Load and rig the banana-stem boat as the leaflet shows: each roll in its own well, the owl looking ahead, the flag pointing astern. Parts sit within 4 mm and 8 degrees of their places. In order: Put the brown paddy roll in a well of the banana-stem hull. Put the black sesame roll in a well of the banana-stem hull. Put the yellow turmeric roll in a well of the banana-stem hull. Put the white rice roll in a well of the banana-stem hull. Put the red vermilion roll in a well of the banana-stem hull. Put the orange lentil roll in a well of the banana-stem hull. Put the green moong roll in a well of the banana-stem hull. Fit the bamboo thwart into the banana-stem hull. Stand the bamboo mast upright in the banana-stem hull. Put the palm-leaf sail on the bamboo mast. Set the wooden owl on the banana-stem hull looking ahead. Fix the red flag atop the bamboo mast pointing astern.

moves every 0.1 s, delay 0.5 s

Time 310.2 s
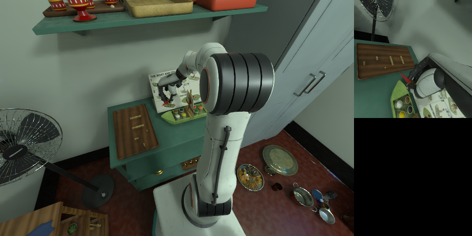C549 R492634403501600499413502549008t522551676i534579678m509580678r486561579l469560572e528535296

R531489517500512499500
R529495517500509498500
R527498517500508498500
R523500515501506499500
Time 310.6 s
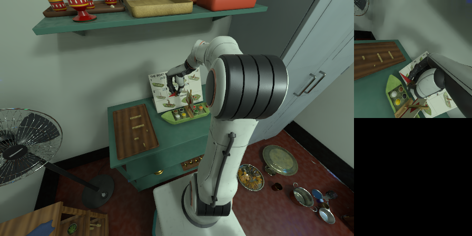C549 R503624409502600498425503566008t522551676i534579678m509580678r486561579l469560572e529535293

R519502513501505499500
R516502511501504499500
R513501509501503499500
R510500506501503500500
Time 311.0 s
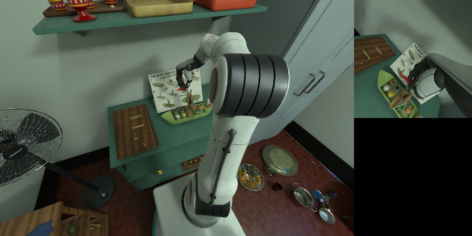C549 R517621417502600497438504579008t522551676i534579678m509580678r486561579l469560572e531535296

R507499504
R504501501500501499500
R501502500
R500502499
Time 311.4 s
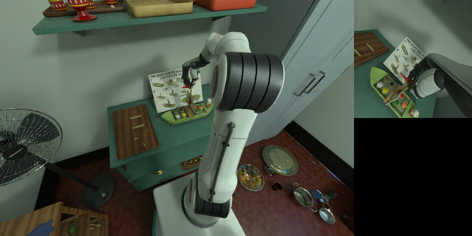C549 R524622422502600497443503582008t522551676i534579678m509580678r486561579l469560572e533537299

R500500499
hold
hold
hold
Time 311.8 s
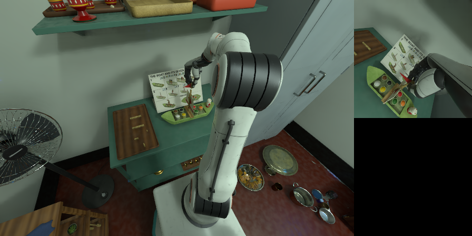C549 R526622424503600497445504584008t522551676i534579678m509580678r486561579l469560572e533537301

hold
hold
R500499498
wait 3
R500501498
R499502498500501500500
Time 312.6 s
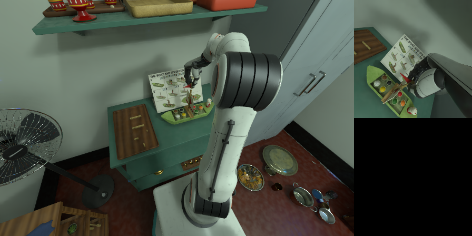C549 R526622424503600498445504584008t522551676i534579678m509580678r486561579l469560572e533537301

R499502498500502500500
hold
R500501499
R501501499
hold
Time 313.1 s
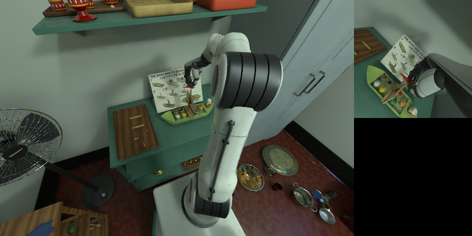C549 R526623424503600498445504584008t522551676i534579678m509580678r486561579l469560572e533537300

hold
R500499499
hold
hold
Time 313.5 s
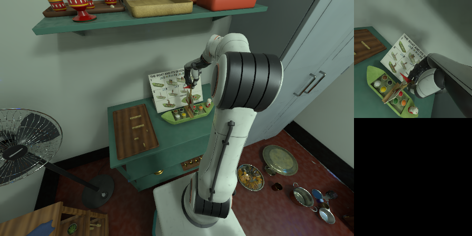C549 R526624424503600497447504585008t522551676i534579678m509580678r486561579l469560572e533537300

R500500499
hold
R500501499
R500501499
R500502499
hold
R500501499
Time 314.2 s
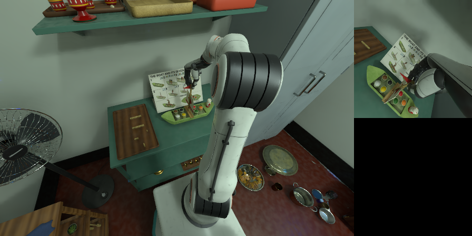C549 R526624424503600497447504585008t522551676i534579678m509580678r486561579l469560572e533537300

R500502499
R500502499
R500501499
R500500499
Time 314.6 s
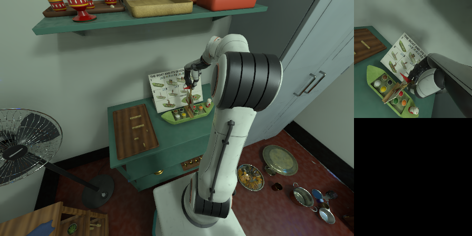C549 R526625424503600497447504585008t522551676i534579678m509580678r486561579l469560572e533537301

R500500499
hold
hold
R500500499
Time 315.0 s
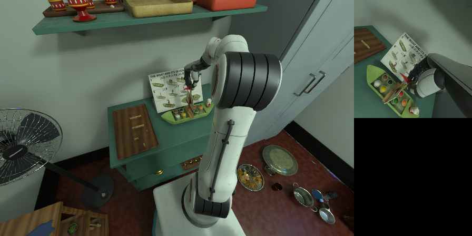C549 R526626424503600497447504585008t522551676i534579678m509580678r486561579l469560572e533537301

R500501498
R500501498
R500501498t502508498m500494497
R500501499
R500502499
hold
